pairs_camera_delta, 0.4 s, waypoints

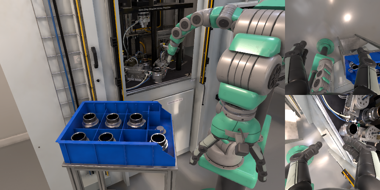R 157 -225 1353, -28 64 72, 5 -74 67, 54, tips 0 -36 145, 12 35 146, -12 35 146. L 198 167 467, 4 88 47, -96 -10 27, 126, tips 0 75 145, 12 -74 147, -12 -74 147. Camera 667, -4 -88 -47

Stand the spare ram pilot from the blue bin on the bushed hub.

R: position x=+17 y=+74 z=-133 rotation rx=-5.7 ry=+2.1 rz=+7.6 grip=+1 thumb thumb_x=+0 thumb_y=+0 thumb_z=+0 index index_x=+0 index_y=+0 index_z=+0 middle middle_x=+0 middle_y=+0 middle_z=+0 | L: position x=+0 y=+0 z=+0 rotation rx=+0.0 ry=+0.0 rz=+0.0
